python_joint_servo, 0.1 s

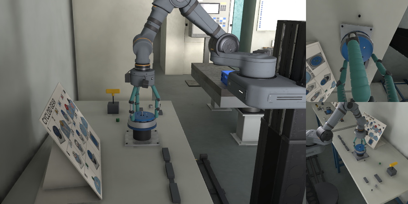R joints 45 -54 41 112 -7 31 42, 519 -57 111, 0 1 -100, -66 -75 0, 107. Torso joints 827. Base. Camera 559 1097 532, -7 -95 -30, -100 7 2
arm.servo_j([0.793, -0.947, 0.713, 1.954, -0.130, 0.548, 0.728])
arm.gripper.move(0.107)
torso.move(0.827)
base.move(0.000, 0.000, 0.000)

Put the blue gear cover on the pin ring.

arm.servo_j([0.791, -0.948, 0.717, 1.953, -0.127, 0.546, 0.728])
arm.gripper.move(0.097)
